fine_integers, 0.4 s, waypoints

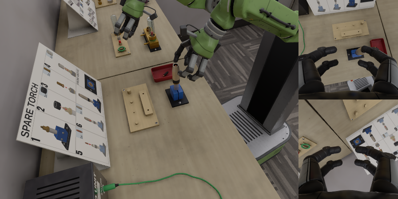R 634 -247 210, 57 -4 -82, 57 74 36, 30, tips 19 -23 131, 18 23 131, -18 23 130, -18 -23 131. L 542 26 185, 50 -25 -83, -43 -90 0, 56, tips 19 39 140, 18 -34 132, -18 -32 132, -18 33 132. Base. Camera 828 455 640, -22 -62 -75, -88 46 -12
63444,-24749,20986,9361,23750,2378,3032,1893,-2301,13117,1842,2331,13086,-1842,2276,13045,-1842,-2271,13077,54165,2563,18508,28113,-6390,8586,5613,1856,3859,14026,1842,-3354,13170,-1842,-3246,13158,-1842,3280,13198,0,0,0

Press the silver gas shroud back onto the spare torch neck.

63462,-24694,20988,9361,23749,2368,3054,1892,-2362,13087,1842,2328,13085,-1842,2264,13035,-1842,-2258,13066,56160,7745,18586,28147,-6380,8579,5089,1871,3317,13163,1842,-3405,13145,-1842,-3334,13138,-1842,3325,13165,-12,2,0
